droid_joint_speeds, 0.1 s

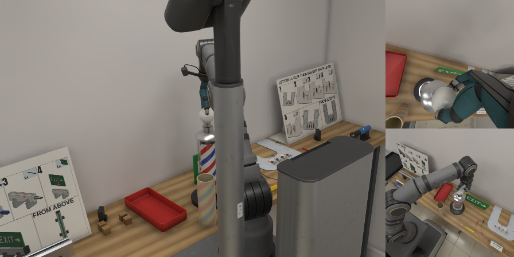R joints 19 24 -14 63 5 85 5, 460 -199 335, -40 29 -87, 71 -51 -49, 43, tips 11 11 104, 17 66 105, 3 66 105. Torso joints 515. Base. Camera -574 607 831, 75 -54 -39, -60 -80 -6

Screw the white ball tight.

[-0.35, -0.07, -0.38, 0.14, -0.21, 0.14, 2.21, 0.65, -0.009, -0.037, 0.020, -0.001, 0.022, 0.010, 0.001, 0.012, 0.002, 0.000, 0.000, 0.000, 0.00]
